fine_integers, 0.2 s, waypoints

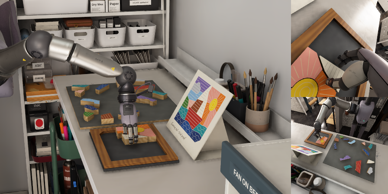R 498 -463 36, 10 27 -96, -21 -93 -29, 39, tips 12 13 105, 20 64 105, 5 65 106, -8 35 49. Base. Camera 120 -1895 675, 27 91 -32, 96 -28 0
49832,-46316,3568,-28340,3202,-1040,3853,1242,1318,10463,2041,6370,10529,471,6492,10578,-812,3507,4850,0,0,0

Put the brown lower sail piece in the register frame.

49892,-46194,3614,-28340,3203,-1043,3945,1255,1271,10468,2039,6407,10526,467,6480,10579,-812,3363,5357,-8,3,-1
